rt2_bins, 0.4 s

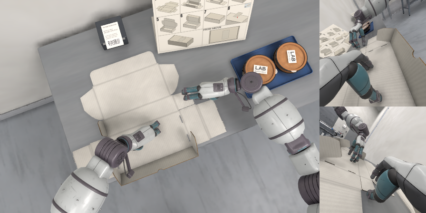R 879 -208 35, 17 50 -85, 24 82 53, 42, tips 22 28 153, 30 90 154, 6 90 154. L 776 44 22, 1 -1 -100, -33 94 -1, 93, tips 21 0 153, 30 -113 155, 6 -114 154. Base. Camera 706 6 1079, 17 -6 -98, -33 -94 0

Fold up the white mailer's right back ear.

0 128 136 129 128 128 128 159 128 127 128 128 128 128 128 128 128 128 128 128 128 128 128 87 128 128 128 128 128 128 128 128 128 128 128 128
